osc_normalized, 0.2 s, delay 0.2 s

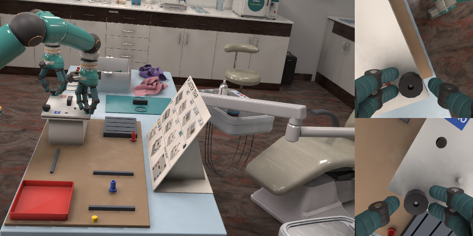R 475 48 152, 0 0 -100, -56 83 0, 34, tips 0 -25 145, 12 26 146, -12 25 147. L 328 221 152, 0 0 -100, -90 43 0, 34, tips 0 25 146, 12 -25 147, -12 -25 147. Base. Camera 571 -1431 720, 14 92 -37, 99 -11 10

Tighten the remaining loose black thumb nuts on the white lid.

[0.002, 0.003, 0.005, 0.000, 0.003, 0.660, 0.47, 0.000, 0.000, 0.000, 0.000, 0.000, 0.000, 0.000, 0.000, 0.000, 0.001, -0.005, 0.001, 0.001, 0.001, 0.659, 0.47, 0.000, 0.000, 0.000, 0.000, 0.000, 0.000, 0.000, 0.000, 0.000, 0.000, 0.000, 0.000]
